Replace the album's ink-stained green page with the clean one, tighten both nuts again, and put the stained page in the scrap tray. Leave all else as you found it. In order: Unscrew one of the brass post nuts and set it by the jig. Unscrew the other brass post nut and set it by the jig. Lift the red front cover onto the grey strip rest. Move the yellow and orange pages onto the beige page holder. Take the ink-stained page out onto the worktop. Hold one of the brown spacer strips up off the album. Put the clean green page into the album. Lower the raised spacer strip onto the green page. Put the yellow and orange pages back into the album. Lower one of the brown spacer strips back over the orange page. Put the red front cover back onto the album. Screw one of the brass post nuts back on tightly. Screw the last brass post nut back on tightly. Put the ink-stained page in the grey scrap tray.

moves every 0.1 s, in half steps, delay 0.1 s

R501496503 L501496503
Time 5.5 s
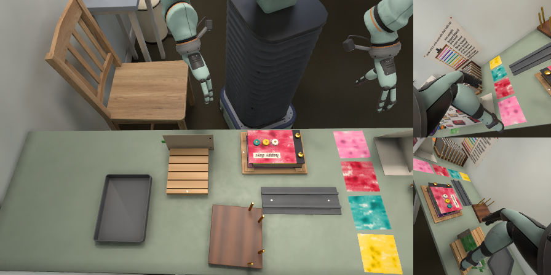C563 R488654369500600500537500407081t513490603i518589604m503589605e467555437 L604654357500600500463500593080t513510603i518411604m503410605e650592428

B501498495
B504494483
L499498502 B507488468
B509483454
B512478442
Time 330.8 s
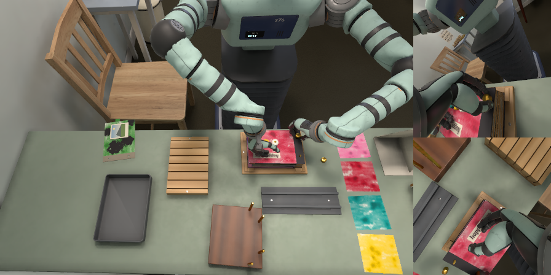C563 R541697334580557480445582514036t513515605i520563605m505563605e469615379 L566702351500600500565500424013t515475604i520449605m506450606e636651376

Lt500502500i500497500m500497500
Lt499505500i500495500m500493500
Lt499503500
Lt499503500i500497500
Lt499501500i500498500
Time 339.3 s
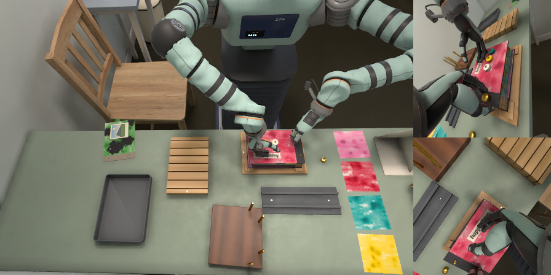C563 R541697334580557480445582514036t513515605i520563605m505564605e469616379 L567702352501600502558498582025t513479605i520442605m505441605e652641387

L497498501497388501500i500506500
Rm500507501 L497498501498390499500t500495500i500506500m500504500
L497498501497390496500t500495500i500506500m500504500
L499496502498448495500t500495500i500504500m500504500
L499496502499536497500t500500499i499500500m500505500
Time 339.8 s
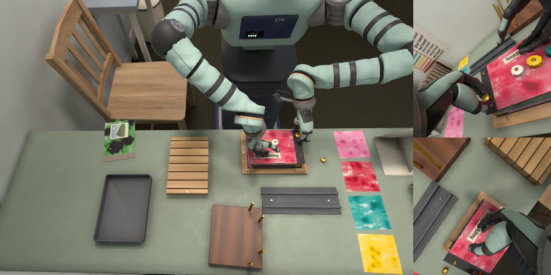C563 R541697334580557480445582514036t513515605i520563605m505564606e469616379 L566702352499600500464499593013t512474605i521448606m505447605e631635374

Rm501508500 L502498501500590500500t500500499m500502500e587542536
L504498502500608500500t501493498i499505499m500502499
L501498503500610500500t501486496i499509497m500503498
L499500502499610502500t501483495i499512496m500505497
L499500502499608502500t500486495i498512496
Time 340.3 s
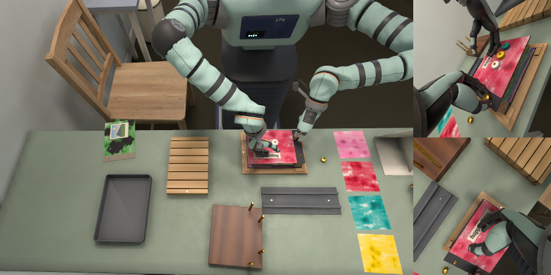C563 R541697334580557480445582514036t513515605i520563605m506564605e469615379 L567702352501600501547498588010t514471604i520448606m505449605e647642383

Rm500507501 L499498502501604503500i498510497
L496498503501602503500t496487496e504514502
Rm500507501 L495498504499604502500m500503499
L495498504500606500500e474550476
L495498506502608501500t497488496i498514496m500501500
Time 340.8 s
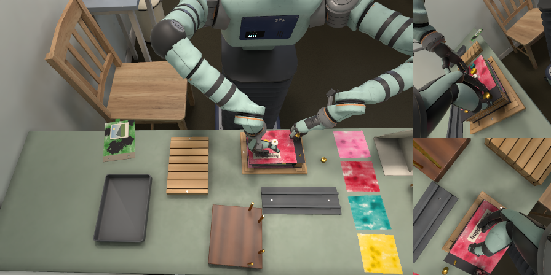C563 R541698334580557480445582514036t513515605i520563605m505563605e469615379 L567702351501600499599499510008t515470604i520446606m505452604e653644388

Rm501507501 L496498507502610501500
L495498509502612501500i499513496m501499500
L497498510502596501500t499493498i499508498m501498501
L499498511501554498500t501499500i499501500m500497502
Lt501501500i499498500m500495502
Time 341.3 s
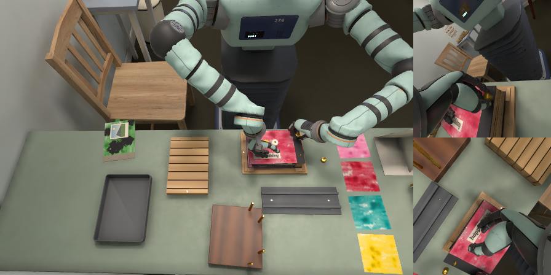C563 R540698334580557480445582514035t513515605i520563605m505562605e469615379 L566702350499600500568501427006t512470604i521447607m504458601e638653377

Rm501509501 Lt501501500i499497500m500494502
L504498509500502500500t500501499m500492502
Rm501509501 Lt500502500i500496500m500491503
Lt500508499i500493499m500484503
Lt500507500i500494499m501480505
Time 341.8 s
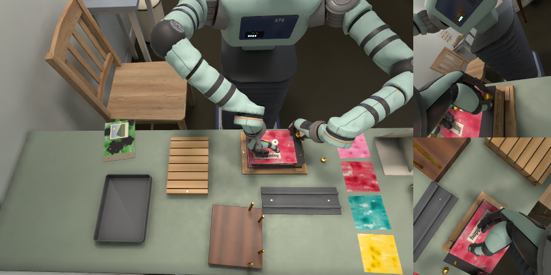C563 R541698334580557480445582514036t513515605i520563605m505562605e469615379 L566702350499600500565500424011t513473604i520443606m504456601e636653376

Rm501510501 Li500498499m502478505
Li500501500m502492502
Li500502500m501502500
Rm499507501 L497488501i500502500
L497472501m500504500
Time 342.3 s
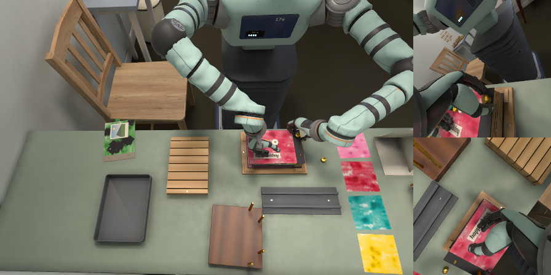C563 R541697334580557480445582514037t513515605i520563605m506564606e469615379 L567702351500600500565500424028t513480604i520440606m506438606e637653376

L504464497500490500500
L513462493500476500500m500501500e519474507
Rm500507500 L524472483500454500500e537476519
L535486475500432500500
L542494470500418500500
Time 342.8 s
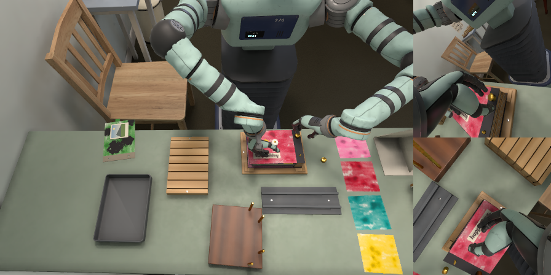C563 R541697334580557480445582514036t513515605i520563605m505563605e469616379 L570694348500600500583500444026t513480604i520441606m506441606e642647379

L546498467500410500500t500501500
L546498467500408500500
L545500469498412499500
Rm500507501 L541504474498422499500e531474536
L532508478500434500500m500499500e520476526
